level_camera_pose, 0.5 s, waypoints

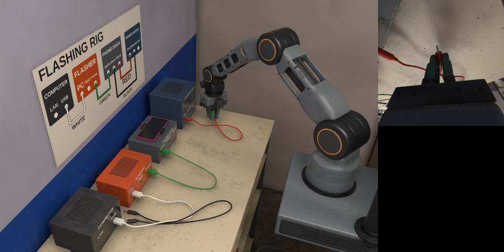R 99 824 1271, 0 100 0, 84 0 54, 10. Base. Camera 871, 0 57 82, 100 0 0
R525706568500600500584500554010 B500500500

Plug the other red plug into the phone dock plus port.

R521701556500600500565500576000
